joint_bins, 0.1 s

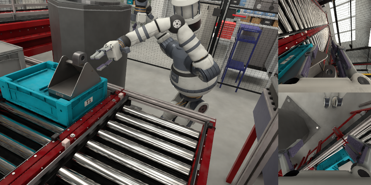R joints 167 30 80 93 -42 -105 66, 323 -116 1081, 0 0 -100, 0 100 0, 120. L joints 168 -23 13 83 -83 -62 15, 603 179 1054, 69 70 -17, 30 -6 95, 41. Torso joints 380. Camera 744 947 1358, -36 -80 -49, -93 35 11

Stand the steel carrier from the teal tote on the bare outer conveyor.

127 128 128 128 128 128 128 255 120 131 131 120 123 123 126 87 128
